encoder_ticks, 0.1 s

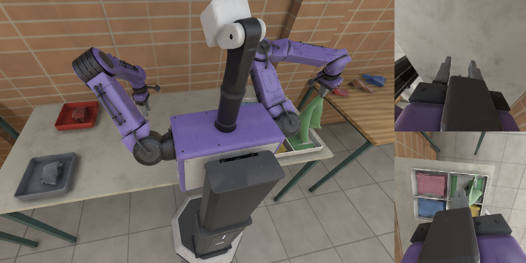R joints 126 -14 -93 121 87 -76 -11, 258 -607 1119, 10 -36 -93, -97 -23 -1, 2. L joints 144 25 12 102 -11 -69 109, 473 270 965, -17 -5 -98, 94 -29 -15, 44. Torso joints 754. Base. Camera -306 190 1667, 63 -17 -76, -23 -97 3
3478,1885,987,3424,3042,1187,1924,2,3687,2333,2189,3210,1926,1268,3288,44,754,0,0,2048

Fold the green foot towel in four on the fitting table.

3480,1833,928,3426,3053,1163,1890,0,3686,2333,2189,3210,1926,1269,3287,44,754,0,0,2048
